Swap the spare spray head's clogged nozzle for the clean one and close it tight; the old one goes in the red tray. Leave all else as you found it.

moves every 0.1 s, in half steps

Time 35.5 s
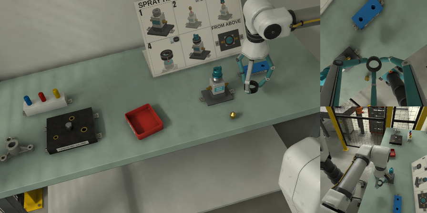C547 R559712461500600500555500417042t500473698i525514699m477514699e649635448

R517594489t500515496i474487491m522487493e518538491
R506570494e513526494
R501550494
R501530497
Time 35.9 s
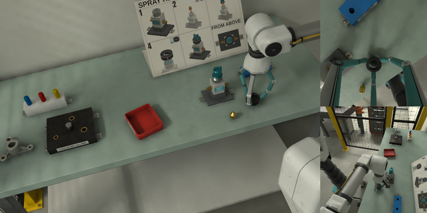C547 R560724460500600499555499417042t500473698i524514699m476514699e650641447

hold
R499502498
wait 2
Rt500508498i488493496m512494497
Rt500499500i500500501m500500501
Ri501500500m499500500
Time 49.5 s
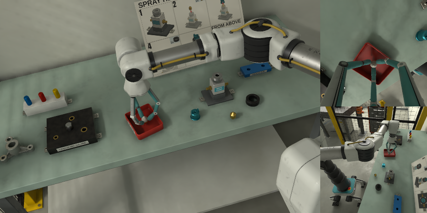C547 R463722445500600500555500417020t500484699i514508699m486508699e554642435

R501464497t500497500i502501500
R502446499t500492500i507504500m493504500
R506436498
R528436496
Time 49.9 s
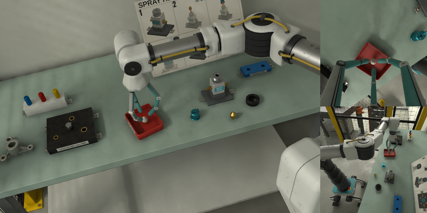C547 R463714445500600500555500417033t500477699i520511699m480512699e555637436

R559442494t500498500
R592452494e590472555
R614462494e609476559
R627472492e621482556
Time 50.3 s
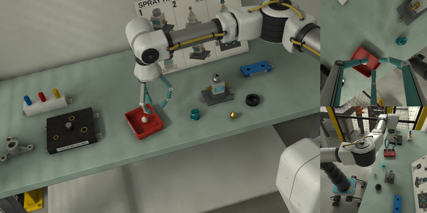C547 R476705445500600500555501417037t500475699i521512699m479513699e569632445

R631480492e626490548
R633486491e625494539
R633492491e626494531
R633496491e626500524
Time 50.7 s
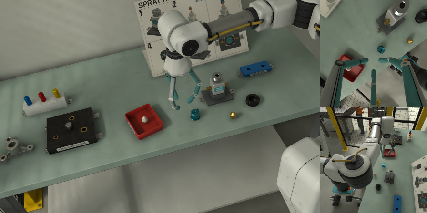C547 R499703444499600500555501417037t500475699i521512699m479513699e592630453

R631500492e624502516
R631504492
R630508493
R624518492
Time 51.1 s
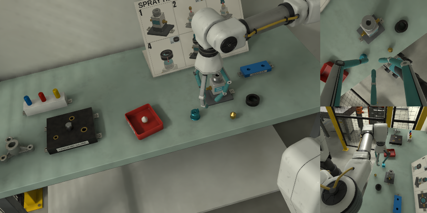C547 R523704443499600500555501417037t500475699i521512699m479513699e614631455

R613524492
R584532492
R556532494
R527524494
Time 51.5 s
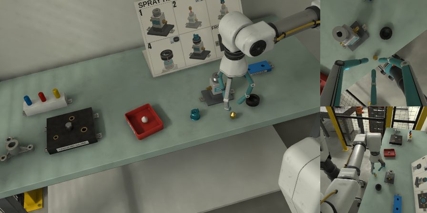C547 R539709443500600500555500417037t500475699i521512699m479513699e630634453

hold
hold
hold
R497516499
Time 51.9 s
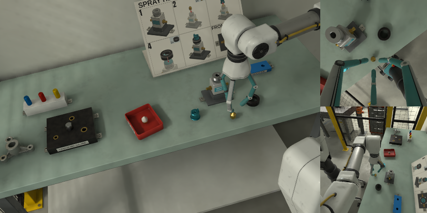C547 R541710442500600500555500417037t500475699i521512699m479513699e631635453

R497534499
R496550498e502522499
R498552497
R498544497
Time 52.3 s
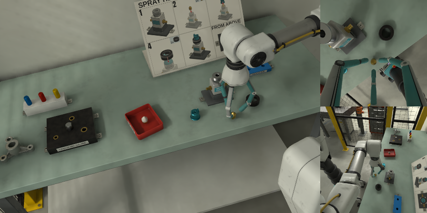C547 R540719442500600499555499417037t500475699i521512699m479513699e631638453

R499534496
R499518498
hold
hold
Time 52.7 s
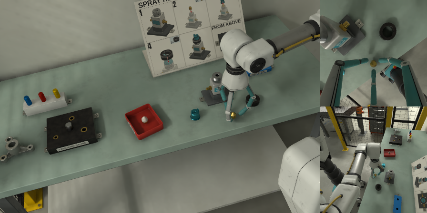C547 R540722442500600500555500417037t500475699i521512699m479513699e631641453

hold
Rt500502500i499499500m502499500
Rt500508500i494497500m507496500
Rt500511500i491495500m510494500
Rt500511500i491495500m510494500
Rt500502500i499499500m502499500
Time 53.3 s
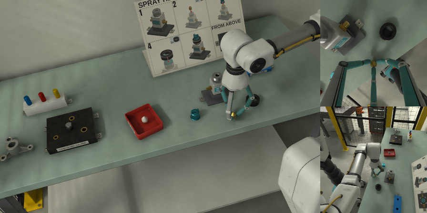C547 R540722442500600500555500417019t500484700i514508699m487508700e631641453

Rt500505498i495497498m507496497
Rt500509497i490494496m512493495
Rt500509497m511493495
R499496498t500509497i489494496m511492495
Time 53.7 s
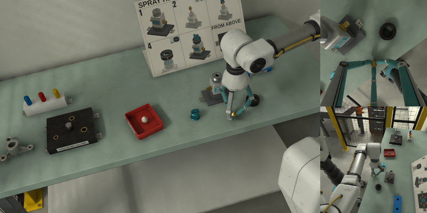C547 R540722442500600500555500417016t500486699i513508698m488508699e631641453

R499484498
R499466498m511492496
R496442505
R494424516
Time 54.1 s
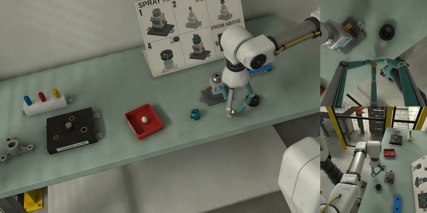C547 R540718443500600500555500417016t500486699i513508698m488508699e631638453

R486410536
R479406555
R473408571e481454503
R471416582e473458503
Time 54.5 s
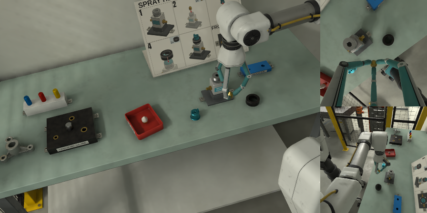C547 R537703452500600500555500417016t500486699i513508698m488508699e629631454

R469426588e466464503
R469438588e463470503
R472460577
R478484560
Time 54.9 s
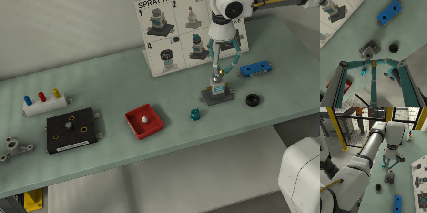C547 R532692467500600499555499417016t500486699i513508698m488508699e622625454

R486506536
R493518514
R497516502
R499508498
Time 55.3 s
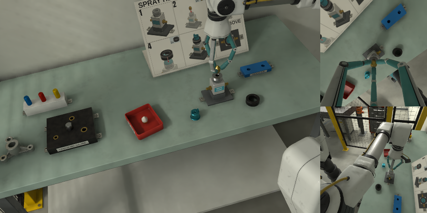C547 R530694472500600499555499417016t500486699i513508698m488508699e620626454

R501502497
hold
hold
hold
R498500497m511491495
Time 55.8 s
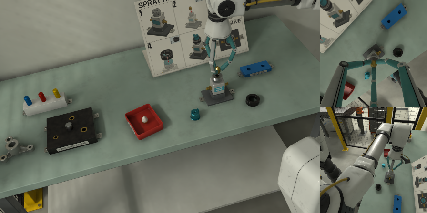C547 R530695472500600500555500417016t500486699i513508698m488508699e620627454

R497502495
R497506495
R499508496
R501508497
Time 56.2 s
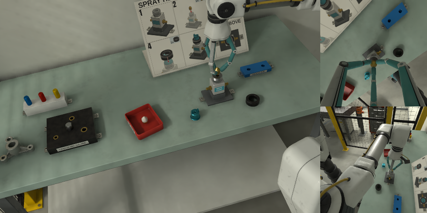C547 R530696472500600500555500417016t500486699i513508698m488507699e620627454

R501508497
R498508497
R498510497
R498510497
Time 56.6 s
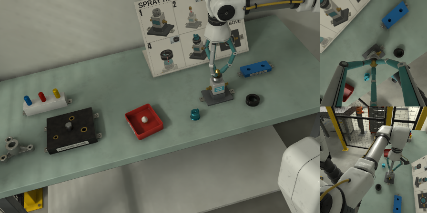C547 R530698472500600500555500417016t500486699i513508698m488507699e620628455

R499508496
R499504496
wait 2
Rt500505499i495497499m505496498
Rt500501500i500500501m500500501
Rt500499500i501501500m499501500
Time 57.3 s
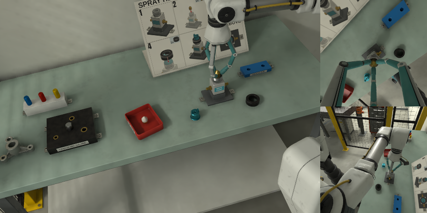C547 R530699472500600500555500417017t500485699i513508699m487507699e620629455

R499498498t500498500i501501500m499501500
R499484498t500498499i502501499m498501499
R498466497t500497500i502501500m498501500
R491452489t500491500i508504500m492504500
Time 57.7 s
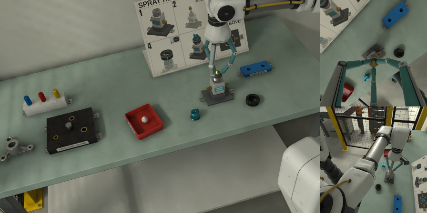C547 R530697472500600500555500417022t500482699i515509698m485509699e620628455

R480452477t500489501i509505501m490506501
R458476456i508505501e469486501
R440504435t500496500e453498502
R425536420i502501500e439512502
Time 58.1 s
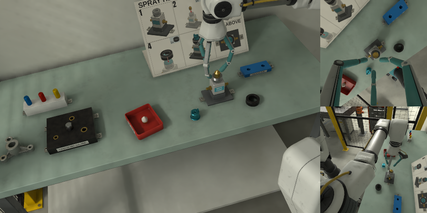C547 R524693465500600500555500417044t500472699i524514699m476514700e615626455

R423554417t500499500e433524501
R428568421e432534499
R433574429e438540498
R450566447
